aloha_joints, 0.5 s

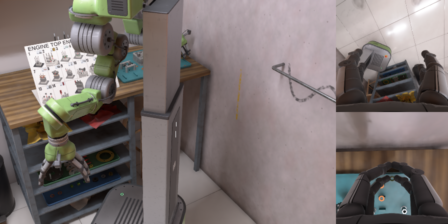R joints 96 22 49 13 6 -78 154, -44 -804 843, -28 -29 -91, -72 70 0, 0, tips 18 -7 146, 18 6 146, -18 12 146, -18 -12 146. L joints 87 -59 89 80 123 144 -122, 95 468 925, 0 0 -100, 93 37 0, 126, tips 18 74 147, 18 -74 147, -18 -74 147, -18 74 147. Torso joints 729. Base. Camera -445 1278 1782, 20 -82 -54, -97 -25 2
[1.518, -1.022, 1.561, 1.391, 2.155, 2.507, -2.126, 1.00, 0.018, 0.074, 0.147, 0.018, -0.074, 0.147, -0.018, -0.074, 0.147, -0.018, 0.074, 0.147, 1.671, 0.391, 0.853, 0.226, 0.105, -1.358, 2.696, 0.00, 0.018, -0.007, 0.146, 0.018, 0.006, 0.146, -0.018, 0.012, 0.146, -0.018, -0.012, 0.146, 0.729, 0.000, 0.000, 0.000]

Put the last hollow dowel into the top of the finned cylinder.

[1.518, -1.021, 1.561, 1.391, 2.155, 2.507, -2.126, 1.00, 0.018, 0.074, 0.147, 0.018, -0.074, 0.147, -0.018, -0.074, 0.147, -0.018, 0.074, 0.147, 1.599, 0.396, 0.894, 0.208, 0.135, -1.432, 2.642, 0.00, 0.018, -0.003, 0.144, 0.018, 0.000, 0.144, -0.018, 0.004, 0.143, -0.018, -0.005, 0.144, 0.729, 0.000, 0.000, 0.000]
